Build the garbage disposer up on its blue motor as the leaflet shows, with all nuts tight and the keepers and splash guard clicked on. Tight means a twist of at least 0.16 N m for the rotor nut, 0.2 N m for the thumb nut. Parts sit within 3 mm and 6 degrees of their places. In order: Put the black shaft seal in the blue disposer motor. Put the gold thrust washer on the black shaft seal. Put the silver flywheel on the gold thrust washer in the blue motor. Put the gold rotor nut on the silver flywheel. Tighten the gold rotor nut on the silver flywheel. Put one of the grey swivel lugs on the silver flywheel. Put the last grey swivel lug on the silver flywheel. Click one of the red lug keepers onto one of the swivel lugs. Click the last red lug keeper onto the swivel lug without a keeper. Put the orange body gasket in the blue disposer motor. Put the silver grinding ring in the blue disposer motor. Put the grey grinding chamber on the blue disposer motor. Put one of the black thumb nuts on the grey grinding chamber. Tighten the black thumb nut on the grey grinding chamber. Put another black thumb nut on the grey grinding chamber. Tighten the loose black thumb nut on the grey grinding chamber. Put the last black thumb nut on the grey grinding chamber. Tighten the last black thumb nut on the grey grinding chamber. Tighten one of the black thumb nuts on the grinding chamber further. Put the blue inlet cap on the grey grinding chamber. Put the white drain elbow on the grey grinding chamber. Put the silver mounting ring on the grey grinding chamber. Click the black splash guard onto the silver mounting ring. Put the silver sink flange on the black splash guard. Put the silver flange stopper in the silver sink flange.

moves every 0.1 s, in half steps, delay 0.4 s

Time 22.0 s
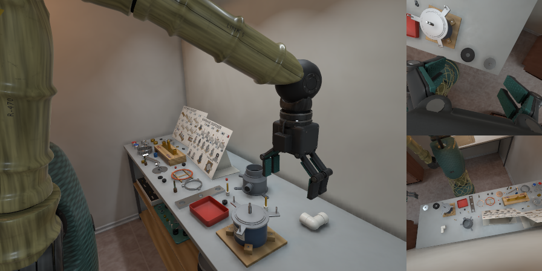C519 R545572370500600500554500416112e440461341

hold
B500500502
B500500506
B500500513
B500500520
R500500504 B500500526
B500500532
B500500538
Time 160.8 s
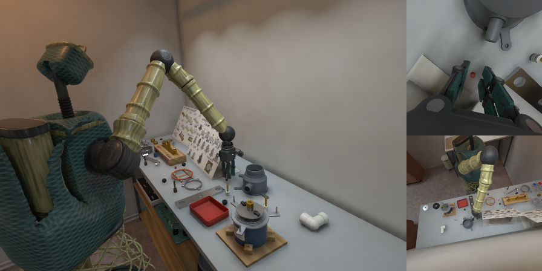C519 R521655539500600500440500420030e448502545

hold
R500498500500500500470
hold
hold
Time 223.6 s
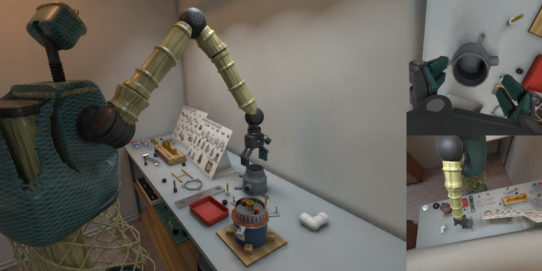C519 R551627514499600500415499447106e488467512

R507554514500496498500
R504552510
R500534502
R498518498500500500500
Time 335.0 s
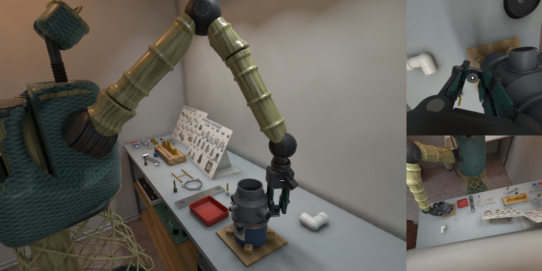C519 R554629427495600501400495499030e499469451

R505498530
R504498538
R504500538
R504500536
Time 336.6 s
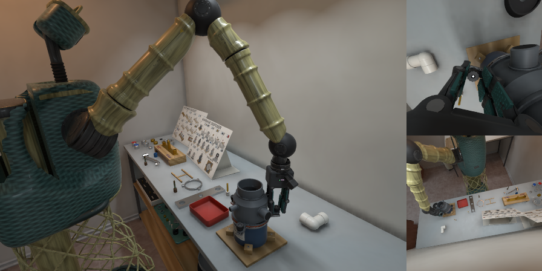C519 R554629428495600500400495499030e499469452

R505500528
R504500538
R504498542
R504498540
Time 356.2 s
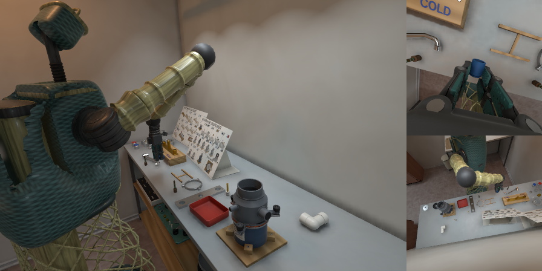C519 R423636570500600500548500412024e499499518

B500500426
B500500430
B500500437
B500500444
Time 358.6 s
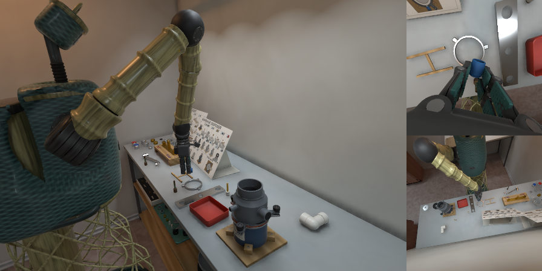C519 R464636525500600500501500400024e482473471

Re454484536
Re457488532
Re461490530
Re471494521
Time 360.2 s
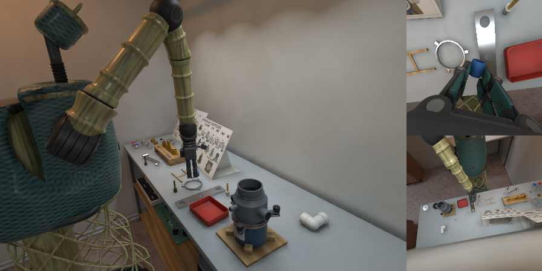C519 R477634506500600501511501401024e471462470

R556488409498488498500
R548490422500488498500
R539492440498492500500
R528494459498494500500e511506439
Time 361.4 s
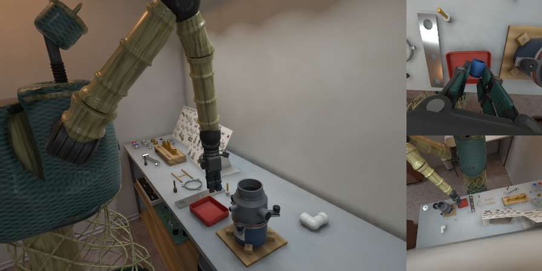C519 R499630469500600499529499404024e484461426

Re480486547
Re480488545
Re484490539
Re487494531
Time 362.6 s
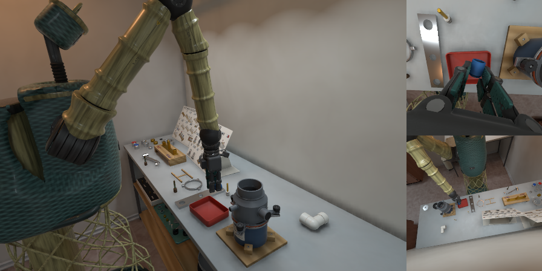C519 R500629468500600499529499404024e478457438

R502452414498490500500
R500452414498488500500
R504452414498488500500
R504454414498490500500
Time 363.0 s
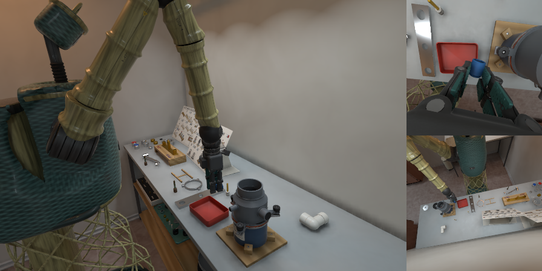C519 R500621454501600501535500406024e474453422

R504456412498490500500e436498383
R504458412498490500500
R504472416498490500500
R505516434496492500500
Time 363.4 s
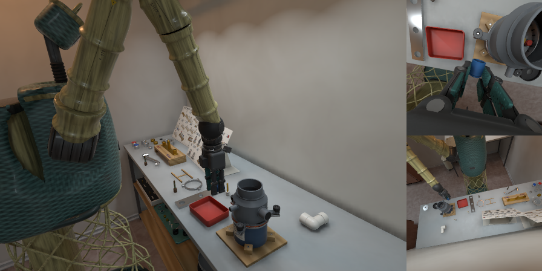C519 R501610433501600501543501410024e460448388

R504558458e542522502
R505572482e561524527
R504562494500500500500e560518541
R498542498e544512536
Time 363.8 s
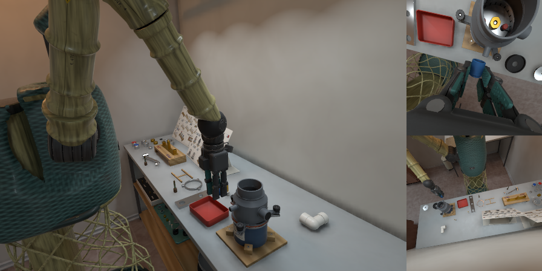C519 R502606415501600501550501413024e451450369

R496524500e527508523
R498512502
hold
hold
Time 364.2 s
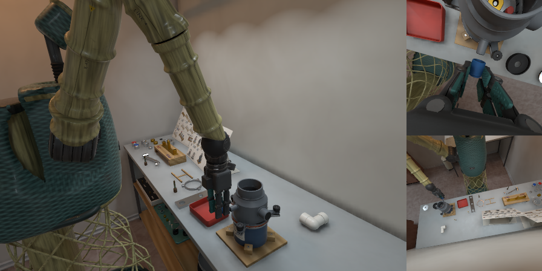C519 R502619412500600500550500414024e463454375

hold
hold
R508498506498500502500
R519496511496500504500
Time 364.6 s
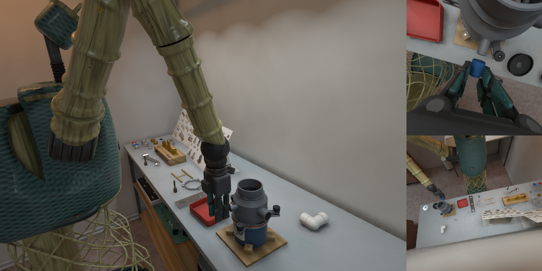C519 R502621412500600500550500414024e465455377

R521496515496500504500
R519500515
R521500513
R523498515
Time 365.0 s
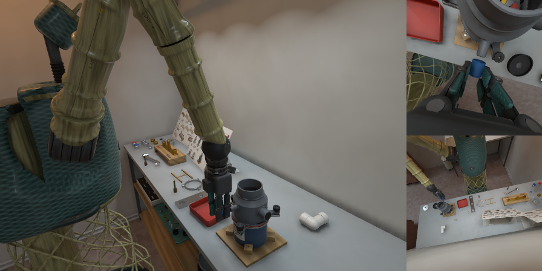C519 R504621413499600499550500414024e465455377

R521496513
R519496513
R512496509
hold
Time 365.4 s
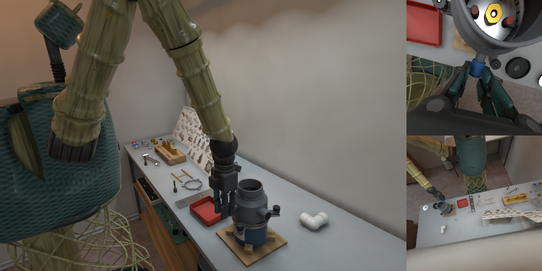C519 R508621416497600498550499413024e468457378

hold
hold
hold
hold
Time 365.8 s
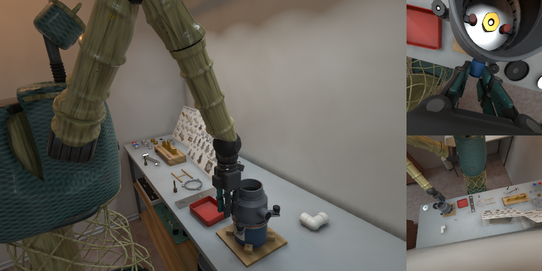C519 R510621417497600498550500413024e470458378

R502494504
R500494502e493500488
Re493500488
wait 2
R500494502500500500514
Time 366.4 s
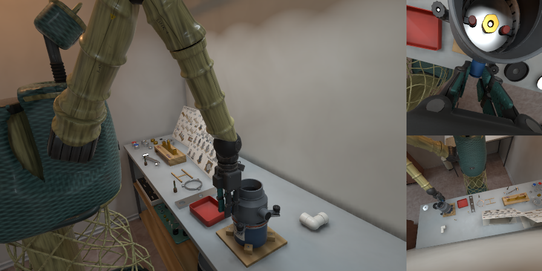C519 R510621417497600498550500413024e470458377

R500494502500500500512
hold
hold
hold
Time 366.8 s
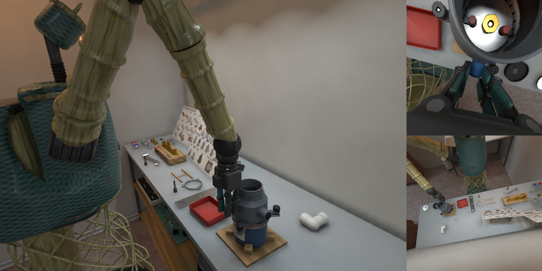C519 R510621417497600498550500414025e469458377

hold
R496482500
R494460498500500498521
R494432498502500498500
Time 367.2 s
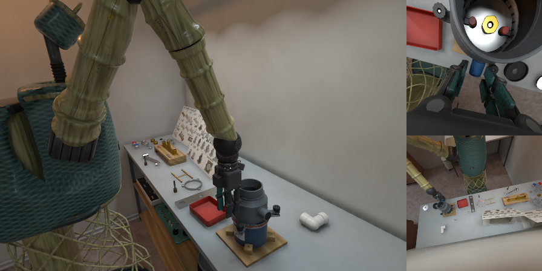C519 R510620417497600498550500414036e469458376

R498416500e426474451
R504426502502500496500e436480459
R510444504504500494500e451484474
R512452503504500494500e457470512
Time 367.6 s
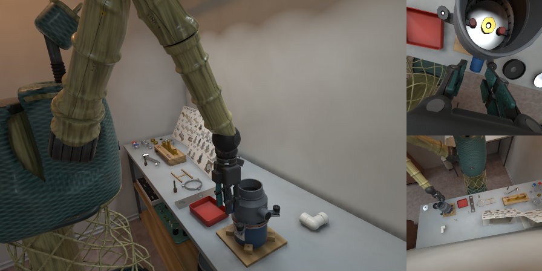C519 R510612417498600499550500413056e461454372

R512454503504500494500e457446568
R537456514506500490500e473454571
R571460527507500486500
R596476530509500486500
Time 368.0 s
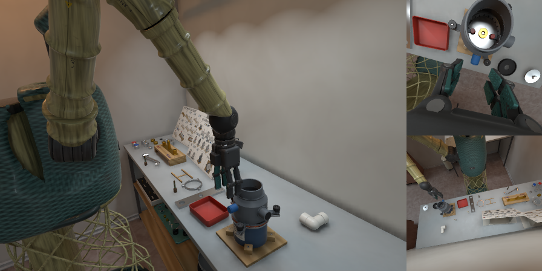C519 R511598417502600501550500414057e449449368

R605492527509500484500
R604504531509502484500
R598510537509500482500
R598516533511500481500e560534507
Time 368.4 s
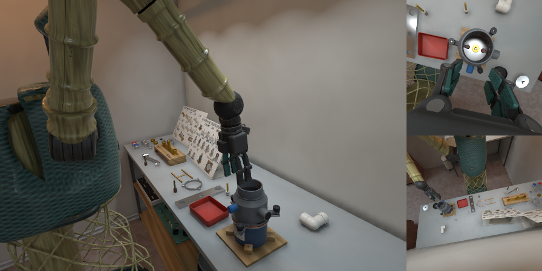C519 R522590421510599505550499414057e446444377

R601524527511500481500e564540505
R599538523511502481500e569542515
R596546530509502482500e569544525
R590550532509500482500e570548531
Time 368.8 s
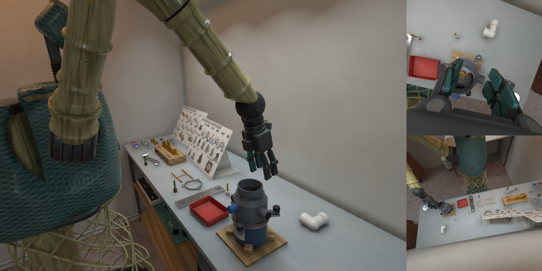C519 R547592429523596513550500413057e460451380

R582556530511500481500
R581564524511500481500
R581572524509500482500
R581576526509502482500
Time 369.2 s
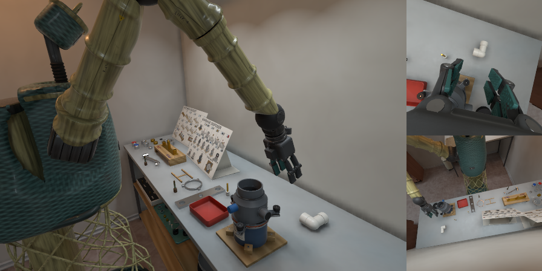C519 R568601435535592520550500413057e476461384

R579576524511502481500
R575574520511500481500
R571578517509500482500
R555576515509500484500
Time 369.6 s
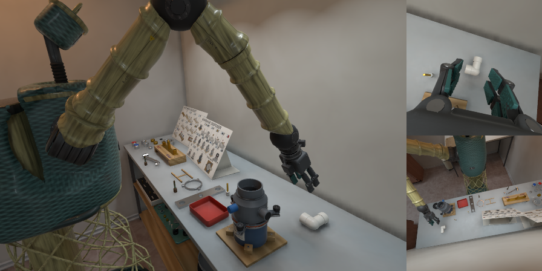C519 R587617440546585526549500413057e491474392

R531566513507500488500
R512550505504502492500
R502534502
R498522502500500498500
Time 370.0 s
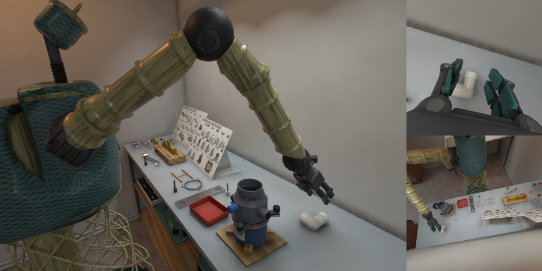C519 R602633444556577531549500413057e504491398

hold
hold
hold
hold
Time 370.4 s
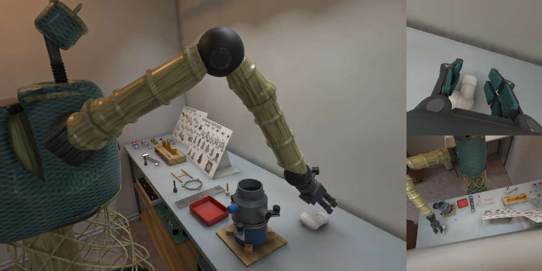C519 R604642445558574532549500413057e509498402

hold
R514536507500498500500e518538503
R527570515500496500500e532572504
R523572511e528566505
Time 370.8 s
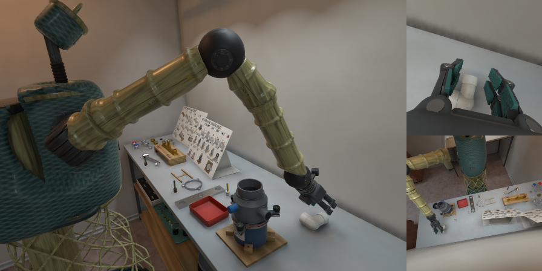C519 R604642445559574532549500413057e509498402

R508546506e516540507
R496522502e508520506
R496512502e506514506
Re504508506
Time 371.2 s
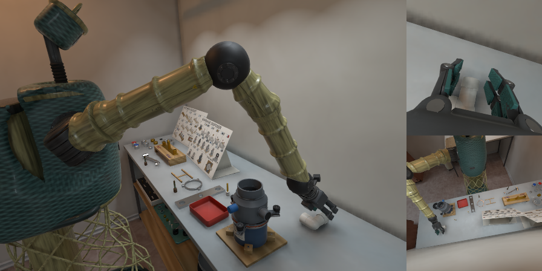C519 R608653447558575533550500414057e514509403

R500506500
hold
R498496502500500500473
R498496502
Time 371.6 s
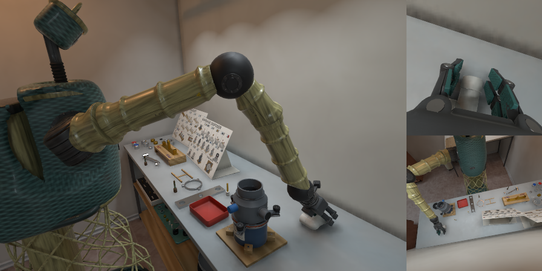C519 R608657447558574533550500414057e515512404

hold
hold
R500496500
R498480500
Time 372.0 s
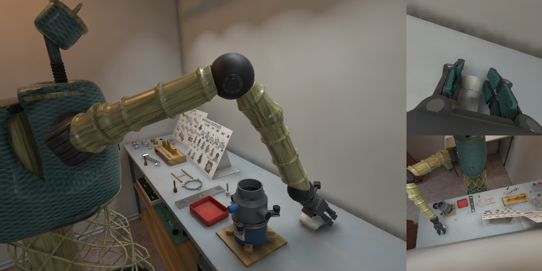C519 R608657447558574533550500414042e515512404

R498462502
R498454502
R500456500
R500474500
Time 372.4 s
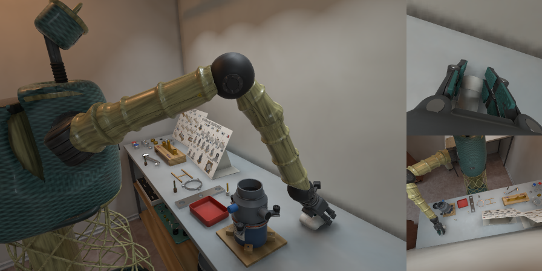C519 R608656447558574533550500414041e514511403

hold
R500500500
hold
R498494500
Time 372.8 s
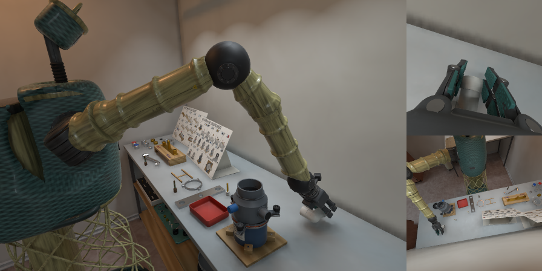C519 R608647447558574533550500414041e512505401

R498482502
R496464500500500502500
R488440493494500508500
R475424481489500519500
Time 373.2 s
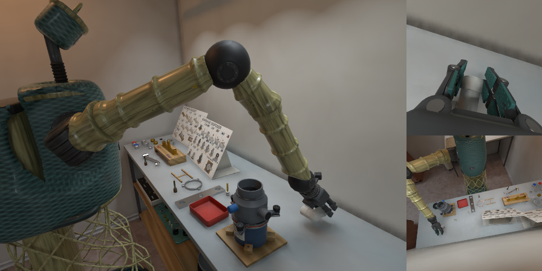C519 R608647447558574533550500414041e512505401

R456436464482500533500
R439454447472500545500e465462448
R427472435469500556500e475464485
R417480432465500562500
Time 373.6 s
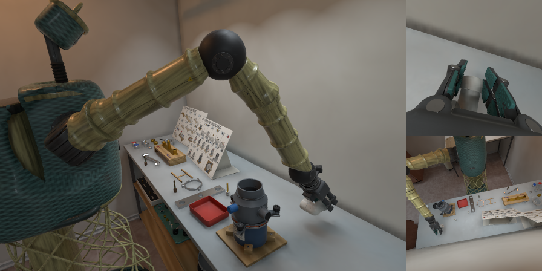C519 R605636445553579530550500413041e507496396

R409482428463498564500
R406480424461500564500
R408480424461500566500
R409482428461500566500
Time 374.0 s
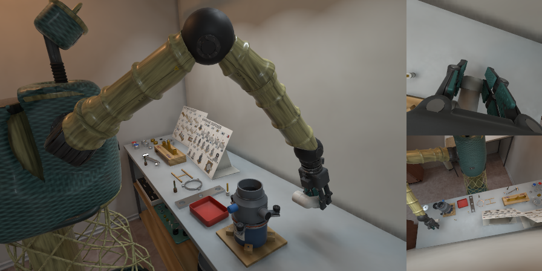C519 R590629432519598511550500414041e501488390

R411484428461500566500e526528547
R410484426461500566500
R423510434467500558500
R444552453474500543500
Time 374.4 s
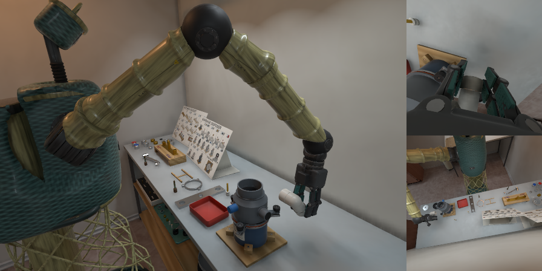C519 R572625417479597487551499414041e501486395

R465576472483500527500
R485578489
R496558498e520546505
R498536500e512530499
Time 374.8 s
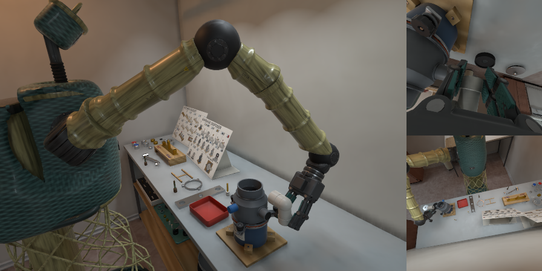C519 R554628401439571464551500414041e509498407

R496520500500500500500e506516500
R498508502e502506500
hold
hold
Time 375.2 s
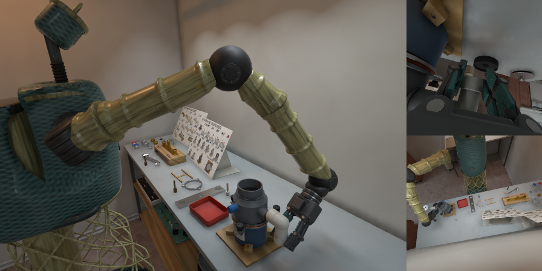C519 R552641400436566462551500414041e514509409

hold
hold
R498498502
R492500510
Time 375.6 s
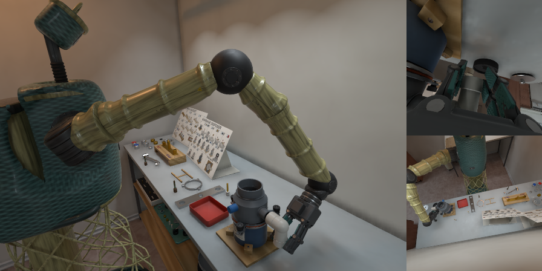C519 R552642400436566462551500414041e515510409

R487500519498500500500
R485498523
R487498523
R489498523
R489498521
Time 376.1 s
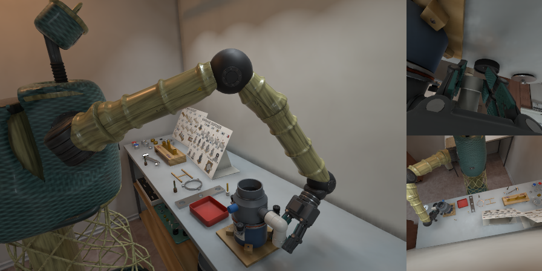C519 R551642402435566461551499414041e515509411

R493498512
R496498504
hold
hold
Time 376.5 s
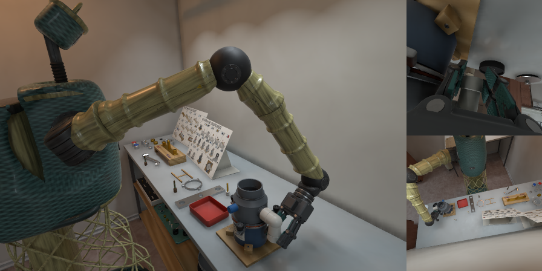C519 R548642406436566461551499414041e515508413

R500498502500500500514
R500498502500500500513
hold
hold
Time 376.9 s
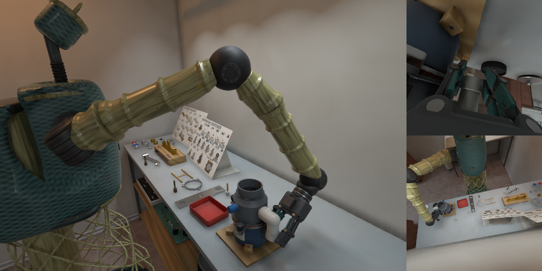C519 R548642407435566461551499414041e514508413

hold
hold
R517494511
R537490524
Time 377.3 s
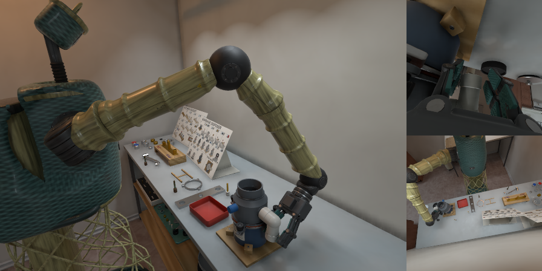C519 R548642407435566461551499414054e514508414

R554488532
R555486525e509526516
R544470496e502508494
R528456463500500500460
R511448443500500498460
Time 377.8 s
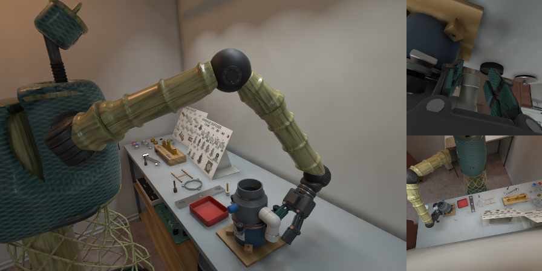C519 R555641411435566461551499414054e516511417

R497452442500500500460
R480468455500500500464
R467486472
R461494484
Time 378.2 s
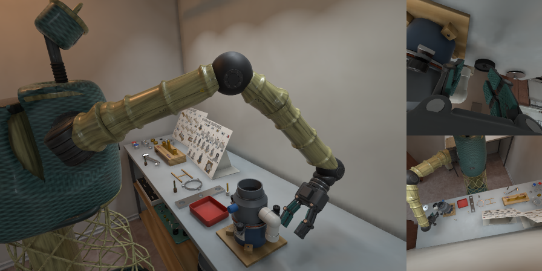C519 R562632405436566461551499414036e515509413

R468496492
R476498503
R483500513
R485500519
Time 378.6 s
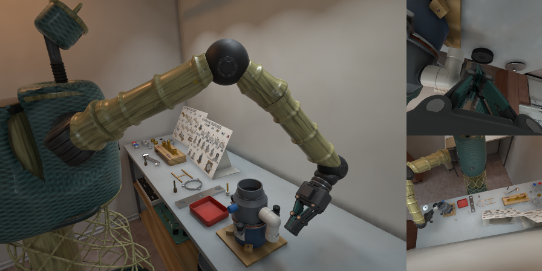C519 R557628398436566462551499414000e512504408

R489498521e498496502
R493496514
hold
hold
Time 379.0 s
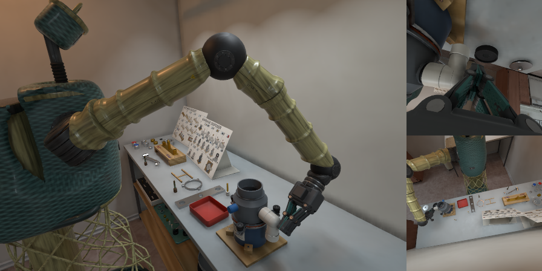C519 R552628399436566461551499414000e510500408

R504494494
R509490482
R509492484e498506464
Re497512444
